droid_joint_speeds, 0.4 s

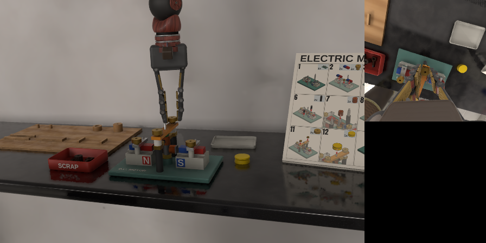R joints 47 35 29 70 0 45 -52, 493 -499 133, 0 0 -100, 8 -100 0, 23. Torso joints 397. Camera -516 -565 376, 97 4 -26, 3 -100 -5

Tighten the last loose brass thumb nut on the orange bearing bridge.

[0.00, -0.01, 0.01, 0.01, 0.00, -0.02, 2.07, 0.86, 0.000]
